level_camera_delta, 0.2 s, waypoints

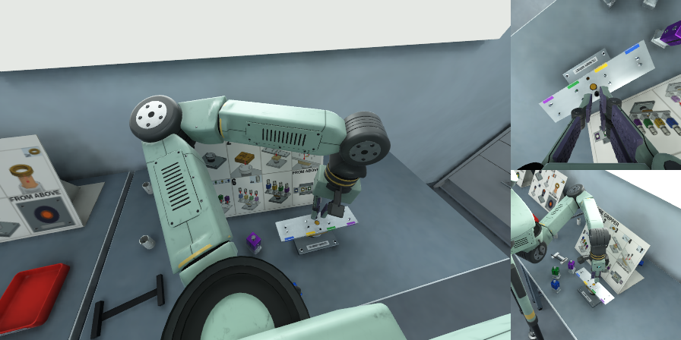R 177 422 230, 0 100 0, -95 0 31, 12. Base. Head -12 48. Camera 544, 0 74 67, 100 0 0

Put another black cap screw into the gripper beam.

R504498500500494500516 B500500500 E496498
